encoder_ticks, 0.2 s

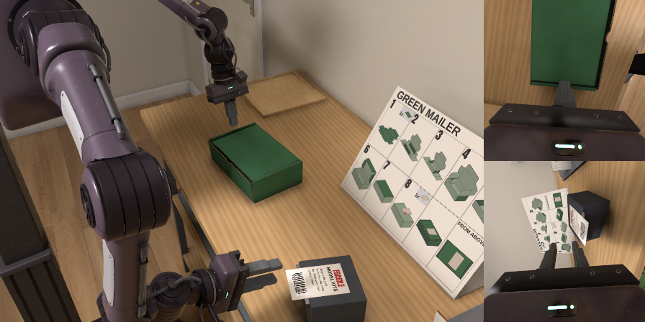R joints -10 76 -88 95 84 -4 -12, 295 -452 142, 96 -5 -26, -25 11 -96, 30. L joints 86 26 -123 79 -44 10 -122, 521 105 111, 1 -23 -97, -100 -3 0, 0. Torso joints 928. Base. Camera -25 -983 860, 37 72 -59, 86 -50 -6
1935,2916,1049,3124,3005,1998,1912,30,3031,2340,646,2945,1548,2163,660,0,928,0,0,2048

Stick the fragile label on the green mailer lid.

1937,2916,1048,3123,3002,1996,1913,30,3022,2397,668,2957,1602,2210,623,0,928,0,0,2048
